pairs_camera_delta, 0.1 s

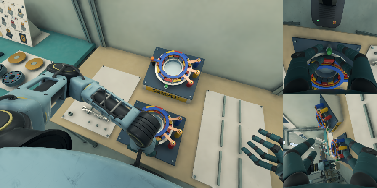R 383 165 449, -54 -52 66, 15 71 68, 69, tips 19 -43 131, 19 43 131, -19 42 131, -19 -42 131. L 6 210 520, 0 55 83, -96 -22 15, 30, tips 19 23 131, 19 -23 131, -19 -23 131, -19 23 131. Base. Camera 1530, 0 -55 -83

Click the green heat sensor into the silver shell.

R: position x=+0 y=+0 z=+0 grip=+1 thumb thumb_x=+0 thumb_y=+0 thumb_z=+0 ring ring_x=+0 ring_y=+0 ring_z=+0 | L: position x=-8 y=-21 z=+1 rotation rx=-0.1 ry=-0.1 rz=+0.0 grip=+2 thumb thumb_x=+0 thumb_y=+0 thumb_z=+0 index index_x=+0 index_y=-1 index_z=+0 middle middle_x=+0 middle_y=-1 middle_z=+0 ring ring_x=+0 ring_y=+1 ring_z=+0 | base forward=+0 left=+0 turn_left=+0.0
